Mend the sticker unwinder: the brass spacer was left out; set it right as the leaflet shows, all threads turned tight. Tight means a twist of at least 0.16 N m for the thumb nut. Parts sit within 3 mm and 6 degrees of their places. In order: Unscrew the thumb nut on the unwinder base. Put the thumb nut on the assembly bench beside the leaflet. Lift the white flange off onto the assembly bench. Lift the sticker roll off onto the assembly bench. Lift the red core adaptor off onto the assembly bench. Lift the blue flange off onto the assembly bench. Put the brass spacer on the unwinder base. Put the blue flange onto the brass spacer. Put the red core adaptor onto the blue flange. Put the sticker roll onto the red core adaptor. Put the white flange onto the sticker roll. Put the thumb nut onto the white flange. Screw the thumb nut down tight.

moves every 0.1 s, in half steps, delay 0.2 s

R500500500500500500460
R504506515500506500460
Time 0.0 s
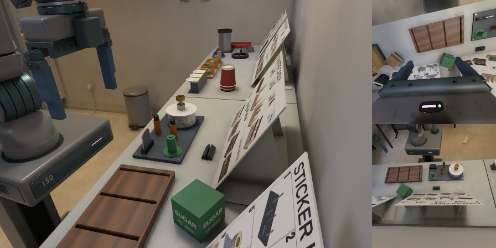C529 R458539346499600499538501592110e392464401

R508512539500516500460
R516522569500528500475
R523528592500538500500
R523534605502546501500
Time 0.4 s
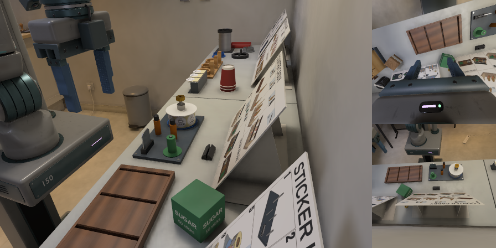C529 R460542355499600499550501587053e390464403

R525536609502548501500
R525536609501546498500
R524536611501546498500
R524536611502546501500
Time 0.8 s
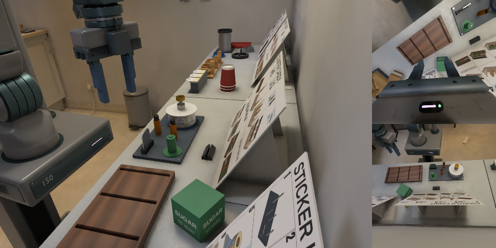C529 R465549373499600499572501569053e389464406

R525536609502546501500
R525536609500546500500
R525536609501548498500
R525534609501548498500
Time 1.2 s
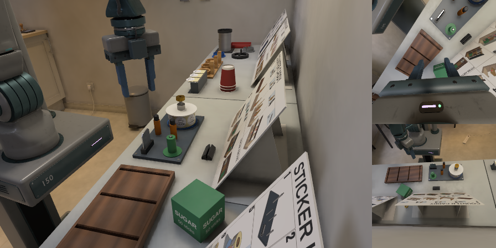C529 R470556395499600499590501543053e391464407

R525536609503548500500
R523536610502546501500
R524536608502546501500
R527536608500546500500
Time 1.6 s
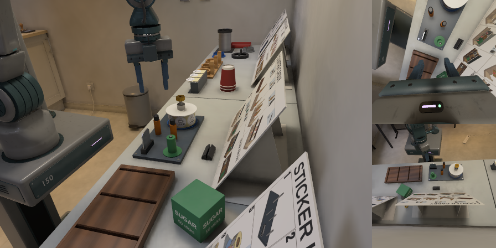C529 R476563417499600500599501512053e399465408

R525536609501548498500
R524536608500548500500
R524536608500546500500
R525536609500546500500
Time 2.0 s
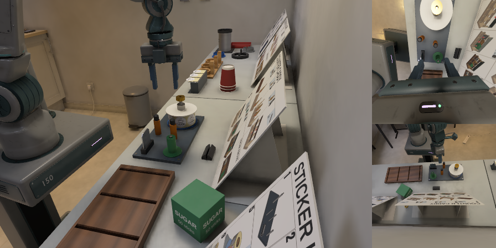C529 R481570438500600500598500480053e411468412

R524536608501546498500
R521532596501542498500
R518526576500534500500
R511516548500522500500
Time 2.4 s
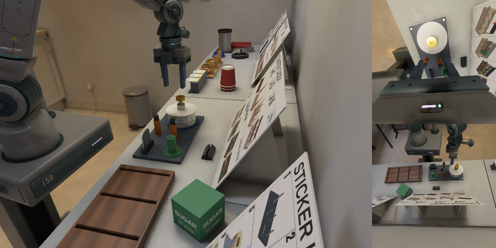C529 R486577459500600500587500451053e423474420

hold
R500500503
hold
hold
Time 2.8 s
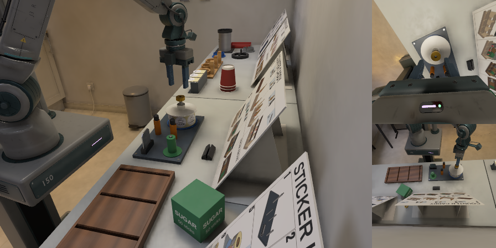C529 R488579466500600500582500443053e426476424

R502518497e512506494
R505536494
R506552492
R504554495
R500546497
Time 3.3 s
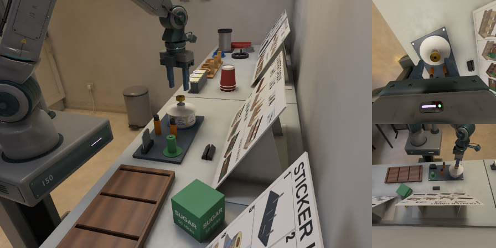C529 R489584465500600500582500443053e430478423

R501532498
R500516500
hold
hold
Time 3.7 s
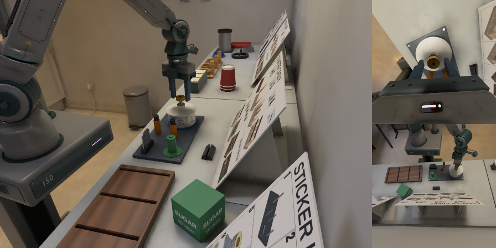C529 R489592464500600500582500443053e433480425

hold
R500500500500500500460
R500500500500500500460
R500500500500500500460
R501500498500500500490
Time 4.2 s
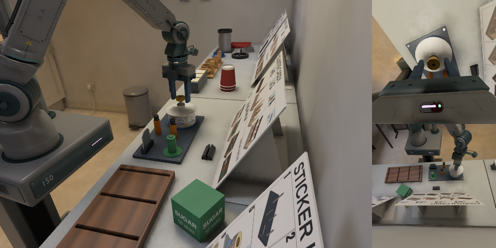C529 R489593465500600500582500443031e433480425

R501500498500474500490
R501498498501426498490
R501498498501388498500
R501498498501372498500e520508463
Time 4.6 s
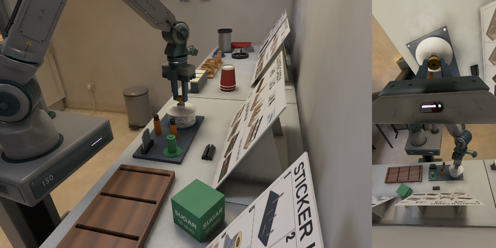C529 R489593465500600500588500452031e434480424

R501498498501370498500
R501498498501370498500
R501498498501370498500
R501498498501370498500e523514460
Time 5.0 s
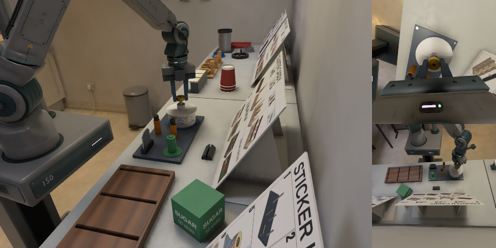C529 R489593465500600500593500536031e437482417

R501498498501370498500
R501498498503372500500
R500498500504372498500
R500498500504372498500e525522456
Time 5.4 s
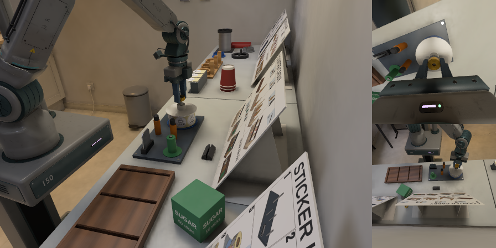C529 R489593465500600499530501595031e442485410

R500498500504370498500
R500498500503370500500
R500498500503372500500e528532456
R500496500503372500500
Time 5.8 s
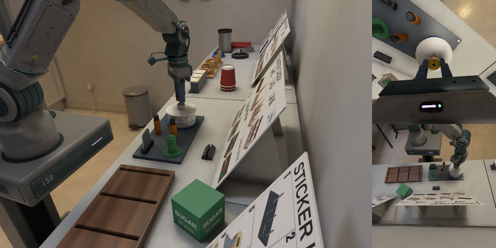C529 R489593464500600499445501583031e447490402

R498496499503370500500
R498496499503370500500e528540459
R498496499503372500500
R498496499503372500500
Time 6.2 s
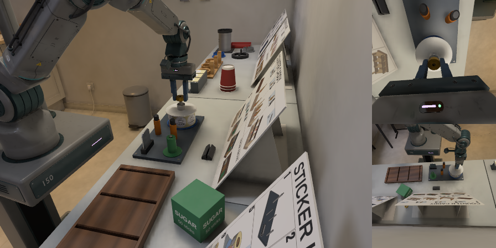C529 R489593464500600499400500510031e453497394

R498496499503372500500e525546466
R498496499503370500500
R498496499503370500500
R498496499503370500500e522546474
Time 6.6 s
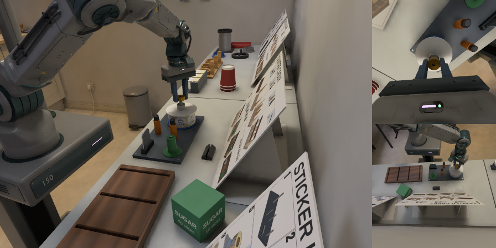C529 R489593465500600499438499422031e458506388

R498496499503398500500
R498496499503446500500
R497496498503484500500
hold
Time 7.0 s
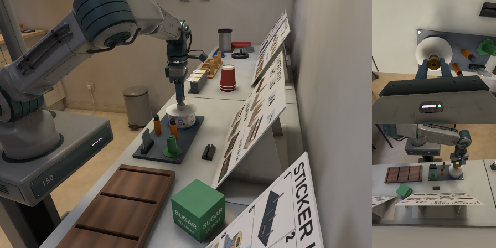C529 R489593465500600499499499400031e461513385

hold
R498498499500500500500
hold
hold
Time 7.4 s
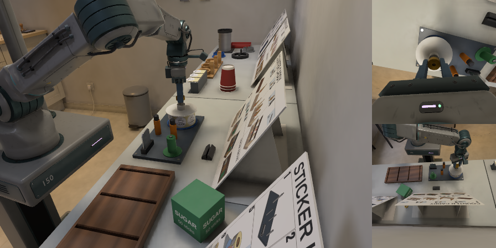C529 R489593465500600499503499400031e461513385

hold
R500500500500500500500
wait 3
R498500499500500500510
hold
hold
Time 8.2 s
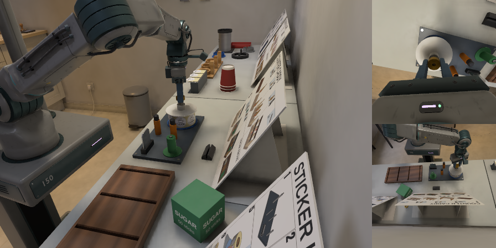C529 R489593465500600499503499400031e461513385

hold
hold
R500498500500532500500
R500496500500580500500
R498496499500616500500e479458514
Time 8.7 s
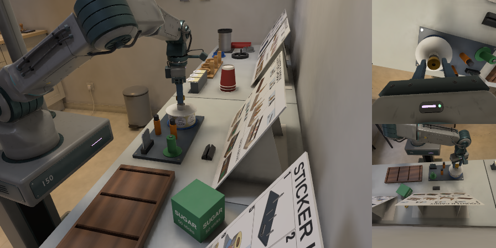C529 R489593465500600499502499400041e461513385

R498498499499628502500
R500500500499630502500
R502500501499630502500e474456528
R500500500499628502500
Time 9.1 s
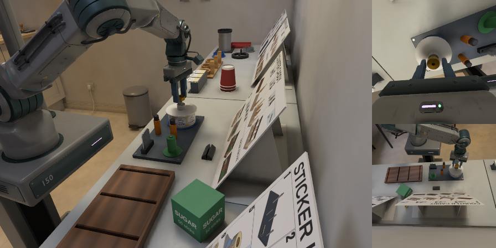C529 R489592464500600500431500428041e456504389

R500500497499628502500e473462530
R500498500499628502500
R499498502499630502500
R500500500499630502500e474464538
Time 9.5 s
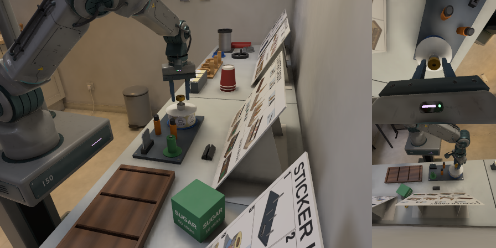C529 R489592464500600500400500508041e451496395

R500500500499628502500
R500500500499628502500
R500498500499628502500e474474538
R500500500499628502500
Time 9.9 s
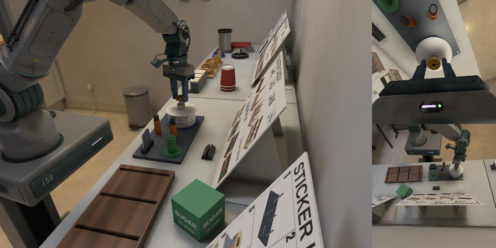C529 R489592464500600500453500588041e446489404

R501500498499628502500
R500500500499628502500e475482536
R499498502499630502500
R501500498499630502500
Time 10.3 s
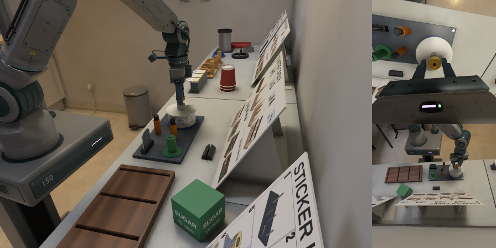C529 R489592464500600500528500596041e441484411

R500500500497628500500
R500500500497628500500e482488531
R500500500500628500500
R501500498500628500500
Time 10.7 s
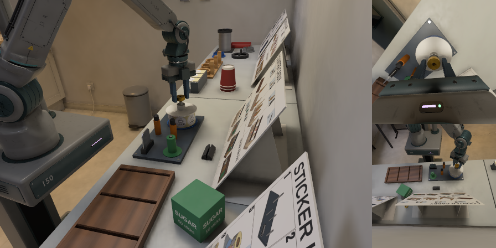C529 R489592465500600500592500538041e436482419

R500500500500628500500
R500500500499598502500
R500500500500550500500
hold
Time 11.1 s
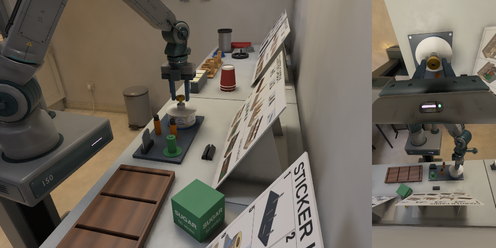C529 R489592465500600500588500453041e433480425

hold
hold
R501500498500500500460
hold
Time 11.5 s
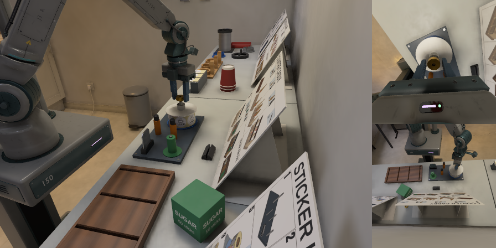C529 R489592465500600500582500443041e432480425

hold
R501500498
R501500498500488500500
R501500498500446500500
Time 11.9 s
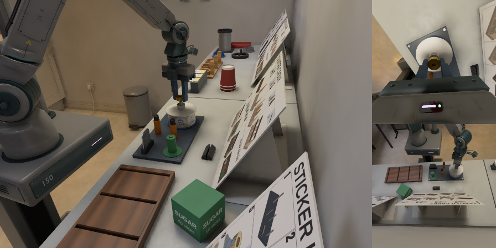C529 R489592465500600500582500443031e432480425

R501500498500402500500e516506472
R501500498501376498500
R501498498501370498500
R501498498501370498500e520510463
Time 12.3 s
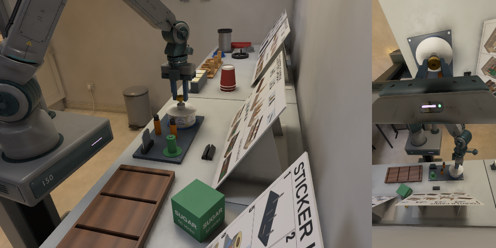C529 R489592465500600500599500483031e435481421

R501498498501370498500
R501498498501370498500
R501498498501370498500e522514461
R501498498502370497500
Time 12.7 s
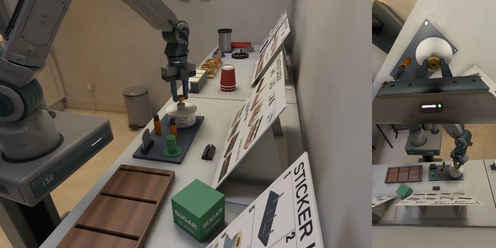C529 R489592465499600500575501566031e439483414

R501498498502370497500
R500498500502370497500e525522456
R500498500501370498500
R500498500503372500500
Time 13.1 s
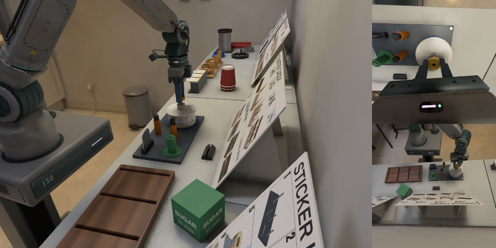C529 R489592465500600499495501600031e444487407

R500498500503372500500
R498498499503372500500e528534456
R498498499503370500500
R498498499503370500500
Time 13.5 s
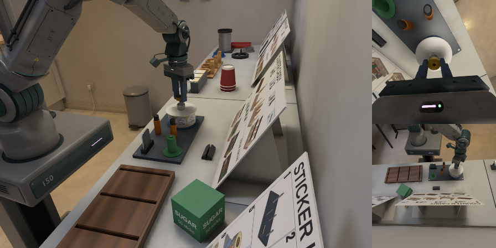C529 R489592465500600499413501550031e449493399

R498498499503370500500
R498496499503372500500e530544463
R498496499501372498500
R498496499501372498500
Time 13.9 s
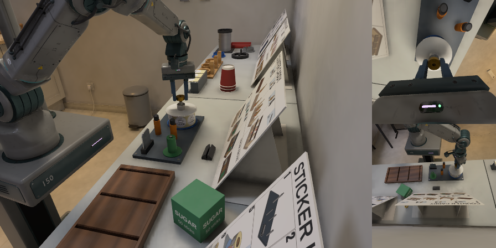C529 R489592465500600500403500474031e455501391

R498498499501370498500e523546472
R498498499501370498500
R497498498503382500500e519544474
R497498498503426500500
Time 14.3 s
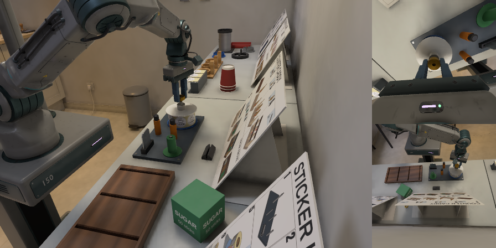C529 R489592465500600499459499409031e460510386

R497498498503470500500
hold
hold
R498500499500500500500
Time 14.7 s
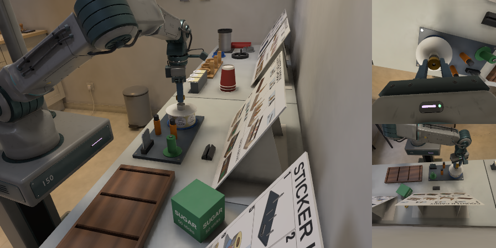C529 R489592465500600499502499400031e461513384

hold
hold
hold
R498500499500502500510
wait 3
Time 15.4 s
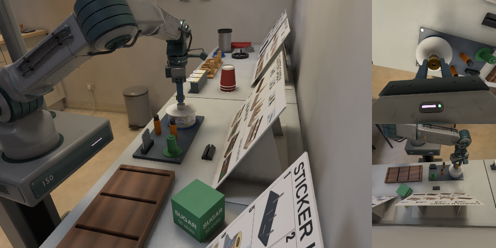C529 R489592465500600499502499400041e461513385

R500500500500506500500
R500498500500544500500
R498498499500592500500e483468510
R498498499500622500500
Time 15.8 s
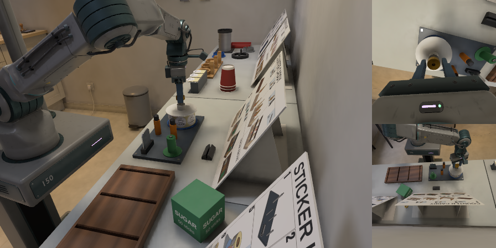C529 R489592464500600499499499400041e461512385

R498500499499628502500
R500498500499628502500e475454526
R500498503499630502500
R500500500499630502500
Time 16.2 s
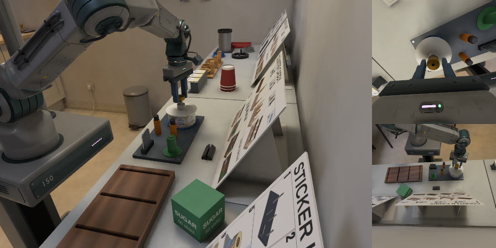C529 R489592464500600500420500441041e456503389

R500500500499628502500e473460532
R500500500499628502500
R500500500499630502500
R500498500499630502500e472466537
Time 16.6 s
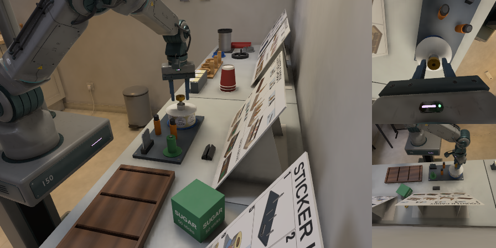C529 R489592464500600500403500525041e451495396

R500498500499628502500
R501500498499628502500
R500500500499628502500e474474538
R500500500499628502500
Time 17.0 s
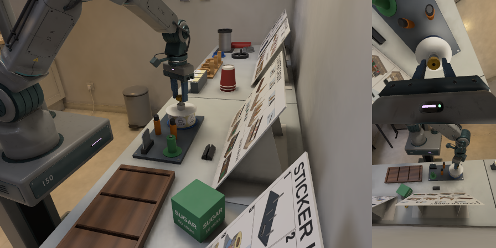C529 R489592464500600500449500586041e445488404

R500500500499628502500
R500500500499628502500e475482536
R499500502500628500500
R500500497500630500500
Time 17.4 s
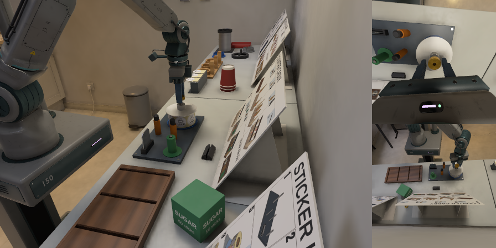C529 R489592464500600500535500594041e440484412

R500500500499630502500e479488534
R500500500499628502500
R501500498499628502500
R500498500497628500500e482492531
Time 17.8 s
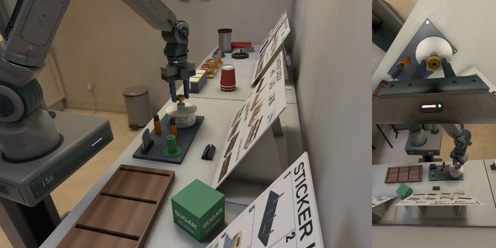C529 R489592464500600500595500532041e436481419

R500498500499624502500
R500500500500584500500
R500500500500538500500
hold
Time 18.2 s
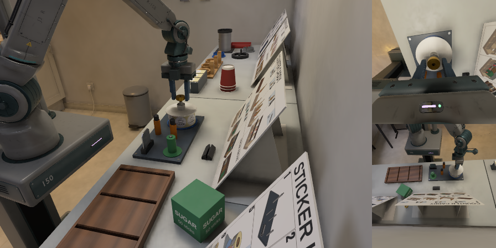C529 R489592464500600500586500449041e433480424

hold
hold
R498500499500498500460
hold
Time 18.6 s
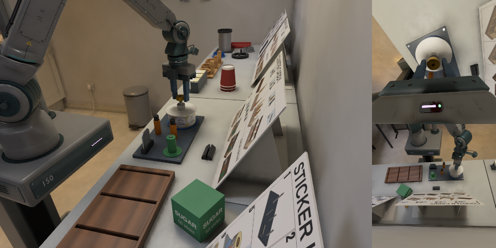C529 R489592464500600500582500442041e433480425

hold
hold
R501500498500478500500
R501500498501432498500
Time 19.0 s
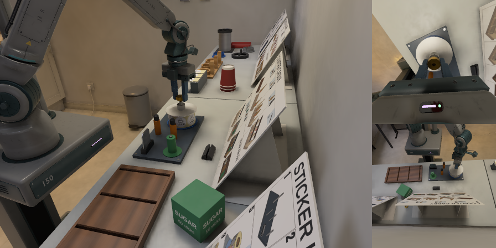C529 R489592465500600500582500443031e433480425

R501500498501392498500
R501500498501374498500
R501498498501370498500e522508464
R501498498501370498500
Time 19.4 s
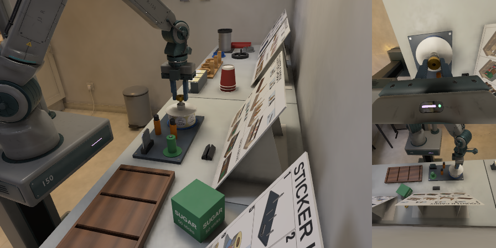C529 R489592465500600500600500501031e435481421

R501498498501370498500
R500498500501372498500e522514461
R500498500502372497500
R500498500502372497500
